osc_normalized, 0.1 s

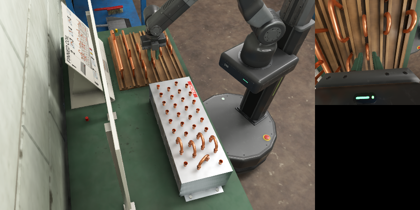R 467 -286 52, 0 0 -100, -94 35 0, 26. Base. Camera 1034 532 926, -37 -50 -78, -81 58 1

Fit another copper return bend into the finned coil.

[0.002, -0.002, -0.016, 0.000, 0.000, 0.000, 1.00, 0.000, 0.000, 0.000]
